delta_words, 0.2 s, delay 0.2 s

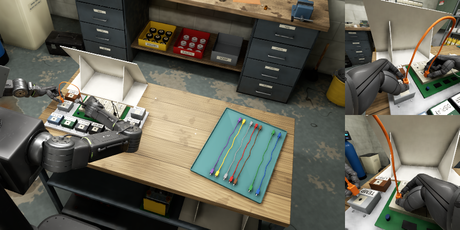R -403 1159 1096, -64 73 25, 33 -3 94, 0, tips 14 31 104, 14 48 105, 6 37 52, -8 36 47, -18 35 43. L -517 1129 1103, 66 72 -24, -32 -2 -95, 1, tips 12 -31 105, 13 -50 105, 6 -38 53, -9 -36 47, -19 -35 43. Base. Camera 1214, 3 74 67, 100 -5 0

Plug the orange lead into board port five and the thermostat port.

R left 1 down 9 near 1 tipaway 0t502526487i504474486m500500501r500500500l500500500 L away 1 close 1t502487495i502513495m500500501r500500500l500500501 B500500500
